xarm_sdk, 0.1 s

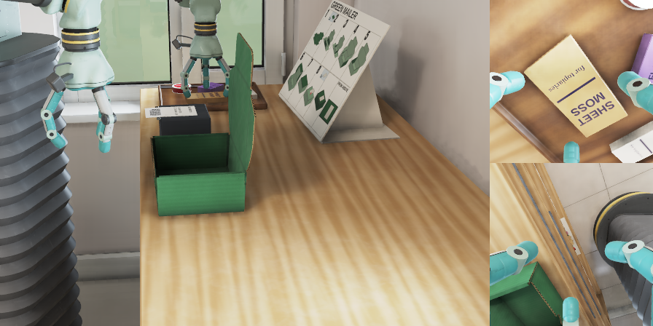R 444 -238 951, 0 0 -100, -87 50 0, 74, tips 0 -45 147, 39 23 146, -39 22 147. L 362 589 818, 0 0 -100, -35 94 0, 99, tips 0 58 147, 50 -29 147, -50 -28 147. Base. Camera 1042 -1345 1355, -27 90 -34, 96 28 0
right.set_servo_cartesian([444.4, -237.5, 950.8, 180.0, 0.0, -119.9])
right.set_gripper_position(441)
right.move_thumb(0.0, -44.5, 146.9)
right.move_index(38.6, 22.7, 146.4)
right.move_middle(-39.5, 22.1, 146.6)
left.set_servo_cartesian([361.7, 589.2, 818.0, -179.8, 0.0, -159.6])
left.set_gripper_position(594)
left.move_thumb(0.0, 57.5, 146.5)
left.move_index(50.1, -29.0, 146.6)
left.move_middle(-50.0, -28.5, 146.8)
base.move(0.0, 0.0, 0.0)

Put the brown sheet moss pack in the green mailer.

right.set_servo_cartesian([444.3, -237.6, 950.9, 179.9, 0.1, -119.9])
right.set_gripper_position(443)
right.move_thumb(0.0, -44.6, 147.0)
right.move_index(38.4, 22.9, 146.2)
right.move_middle(-40.0, 22.1, 146.5)
left.set_servo_cartesian([362.3, 588.7, 807.2, -179.8, 0.1, -159.7])
left.move_thumb(0.0, 57.8, 146.5)
left.move_index(50.4, -29.1, 146.5)
left.move_middle(-50.3, -28.6, 146.8)
